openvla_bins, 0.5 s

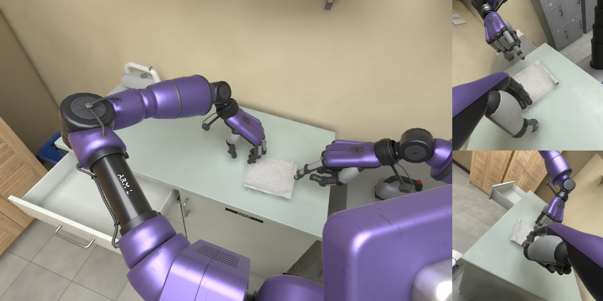R 399 131 991, -9 62 78, -90 -38 20, 0, tips 58 141 163, 51 193 212, 10 70 114, -17 63 110, -38 64 101. L 76 27 1129, -10 63 77, -97 -24 7, 50, tips 26 -43 218, 37 -120 219, 7 -120 219, -22 -121 213, -48 -125 191. Camera 1807, 6 -64 -77

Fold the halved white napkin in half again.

125 103 167 127 132 135 0 126 127 127 128 128 128 128 128 128 128 129 124 128 129 123 134 114 119 128 128 128 77 128 128 128 128 128 128 128 127 128 128 128 128 128 128 128
